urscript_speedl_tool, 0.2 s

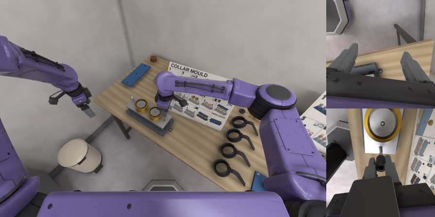R 10 546 362, 0 100 -1, 35 1 94, 21. L -380 532 377, 0 100 1, -52 0 85, 92. Base. Head 0 55. Camera 1513, 0 82 57, 100 0 0

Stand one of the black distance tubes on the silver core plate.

speedl(in_tool([0.001, 0.001, 0.019, 0.00, 0.00, 0.00]), a=5) # right
rq_move(254) # right
speedl(in_tool([0.000, 0.000, 0.000, 0.00, 0.00, 0.00]), a=5) # left
rq_move(6) # left
set_base([0.000, 0.000, 0.00])
set_head([0.00, 0.00])
